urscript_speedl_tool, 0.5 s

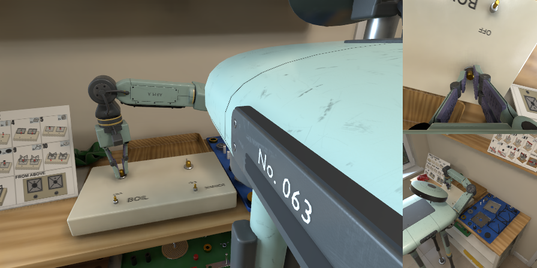R -261 351 578, 0 100 0, -87 0 -49, 14. Base. Camera 443, -1 39 92, 100 4 0

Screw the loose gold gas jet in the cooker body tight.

speedl(in_tool([-0.001, 0.001, 0.000, -0.01, 0.00, 1.99]), a=5)
rq_move(233)
set_base([0.000, 0.000, 0.000])
